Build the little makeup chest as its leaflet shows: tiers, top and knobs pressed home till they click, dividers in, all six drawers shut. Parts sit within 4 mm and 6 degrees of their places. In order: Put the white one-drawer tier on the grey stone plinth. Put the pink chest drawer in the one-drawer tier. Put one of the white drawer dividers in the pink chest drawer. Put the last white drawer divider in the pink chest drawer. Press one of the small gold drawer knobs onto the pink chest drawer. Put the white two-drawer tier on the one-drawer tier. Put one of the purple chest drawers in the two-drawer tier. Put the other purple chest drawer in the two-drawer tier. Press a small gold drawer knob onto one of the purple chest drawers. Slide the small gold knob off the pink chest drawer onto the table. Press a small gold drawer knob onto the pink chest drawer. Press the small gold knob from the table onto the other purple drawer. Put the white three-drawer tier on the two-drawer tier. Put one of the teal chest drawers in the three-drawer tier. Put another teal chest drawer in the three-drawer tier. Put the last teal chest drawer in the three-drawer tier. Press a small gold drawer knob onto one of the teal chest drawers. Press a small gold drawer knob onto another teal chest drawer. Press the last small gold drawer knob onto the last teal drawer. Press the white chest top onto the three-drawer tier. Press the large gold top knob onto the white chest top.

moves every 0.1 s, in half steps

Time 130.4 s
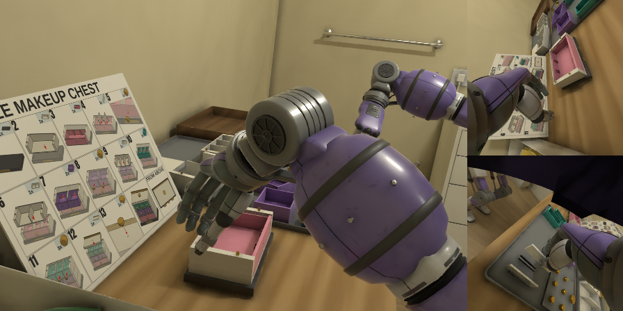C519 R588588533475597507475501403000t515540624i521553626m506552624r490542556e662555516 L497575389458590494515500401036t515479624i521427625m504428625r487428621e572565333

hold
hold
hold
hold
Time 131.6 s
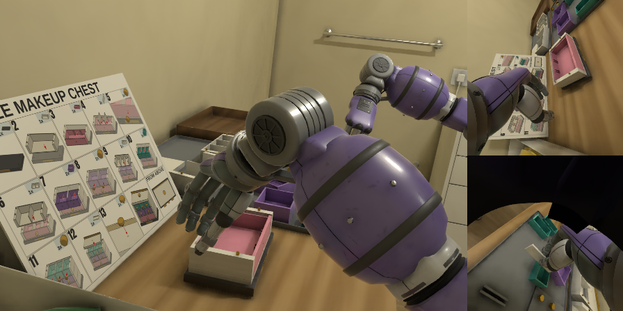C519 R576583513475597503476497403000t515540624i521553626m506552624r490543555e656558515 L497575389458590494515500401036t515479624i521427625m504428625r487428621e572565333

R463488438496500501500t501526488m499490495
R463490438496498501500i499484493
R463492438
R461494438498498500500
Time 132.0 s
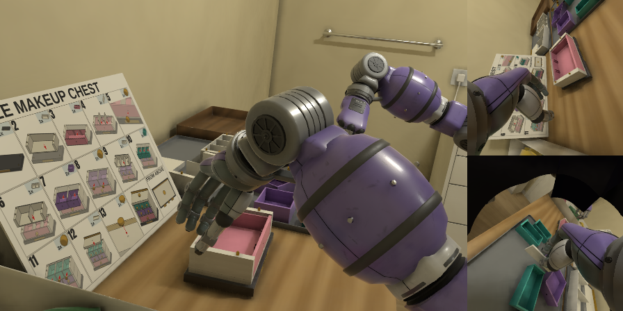C519 R568581500475597501477495403000t514540624i522553626m504553625r490543555e650561512 L497575389458590494515500401036t515479624i521427625m504428625r487428621e572565333

R458496435
R457498437498498501500
R455498436
R451498435500496500500
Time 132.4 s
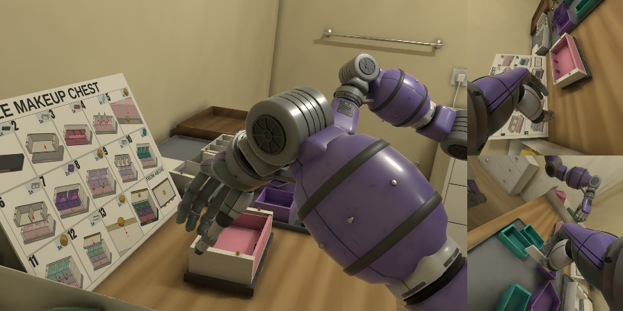C519 R559580487475597500478494403000t514540624i522553626m504553625r490543555e640563508 L497575389458590494515500401036t515479624i521427625m504428625r487428621e572565333

R451498435500496500500
R452498433
R454500434500498502500
R454500432
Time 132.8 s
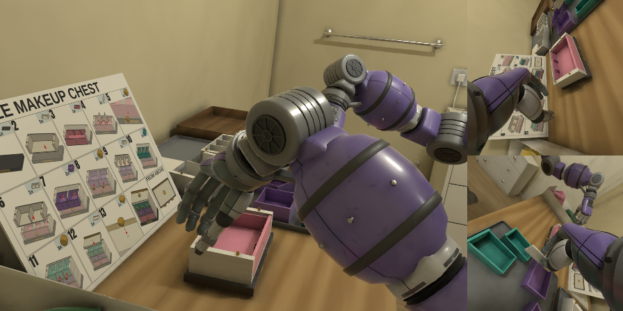C519 R548580472475597499481494402000t514540624i522553626m504553625r490543555e629564501 L497575389458590494515500401036t515479624i521427625m504428625r487428621e572565333

R456500432500498500500
R456500432500496500500
R456502434
R453502436
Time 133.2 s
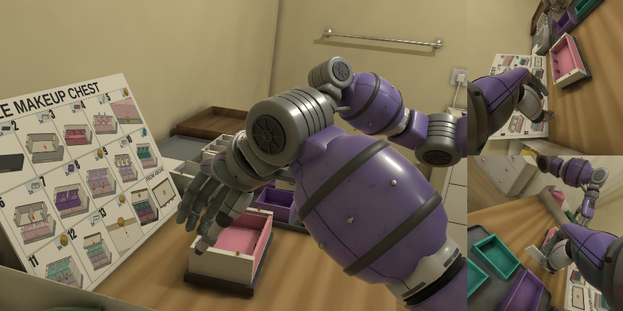C519 R538580458475597499483494402000t514540624i522553626m504553625r490543555e618564493 L497575389458590494515500401036t515479624i521427625m504428625r487428621e572565333

R454500434500498502500t501527487m501488494
R454498434500496502500
R456500434t502531484i497483492m500486492
R456500434500498500500t501527487i498485493m499487493
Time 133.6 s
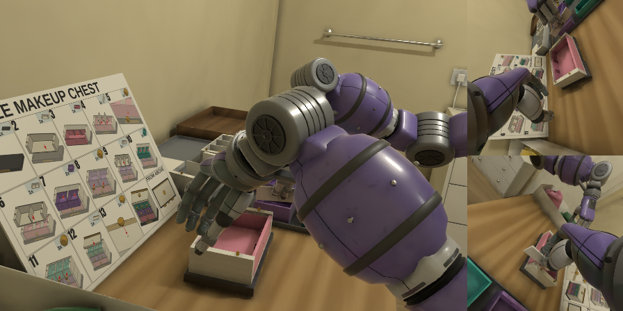C519 R528580444475597498485494401000t514540624i525551625m507553625r490543555e608561483 L497575389458590494515500401036t515479624i521427625m504428625r487428621e572565333

R455502436500498500500t502531484i496484493m498485491
R457502439t503534481i494487494m497482489
R459504445500498502500t504536480i494489495m495480488
R463504455i495486493
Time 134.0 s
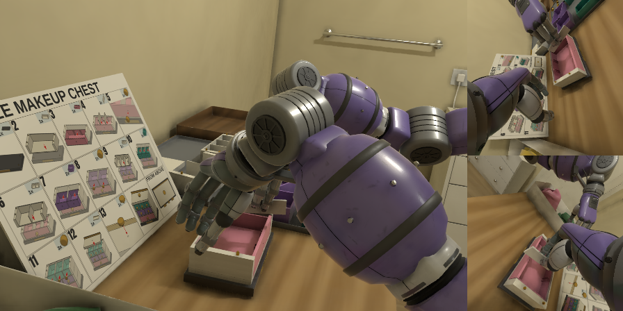C519 R520581433475597497486494401000t513541623i523552626m506554625r490543555e600557472 L497575389458590494515500401036t515479624i521427625m504428625r487428621e572565333

R470506462i496482491m499481489
R473506467t504532483i494486493m498482489
R477508474t504529485i494490495m498483490
R476508478t505525489i498488495m499485492
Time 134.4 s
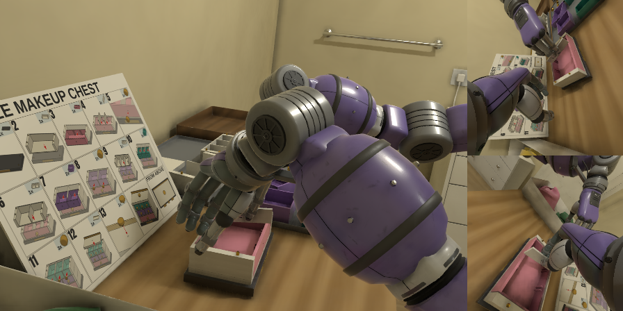C519 R513583425475597497486494401000t512541623i522552625m506554625r490543555e596553464 L497575389458590494515500401036t515479624i521427625m504428625r487428621e572565333

R478510481i499486494
R478508481502498500500i497488495m500486493
R483506484t506526488i496489495m503489494
R488506489500500500500e493482488
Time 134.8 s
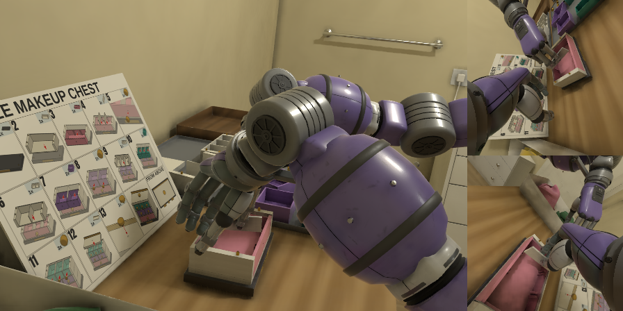C519 R509584421475597498487494401000t513540624i525552626m505554626r490543555e593548457 L497576389458590494515500401036t515479624i521427625m504428625r487428621e572565333

Ri496488494m500487492
hold
hold
Rt506525488i497486494m501487493
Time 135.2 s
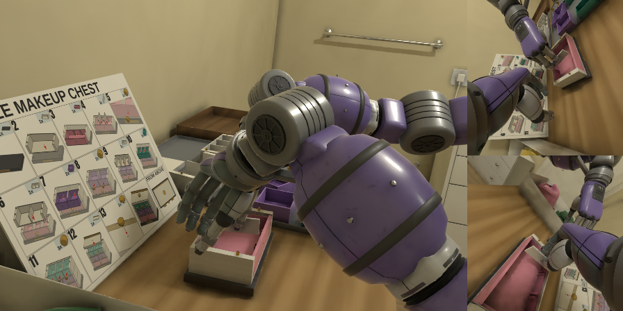C519 R509585421475597497487494401000t513540624i523553625m504554625r490543555e592547457 L497575389458590494515500401036t515479624i521427625m504428625r487428621e572565333

hold
R500500500500502502500
R500500500497504503500
R500502502495506503500
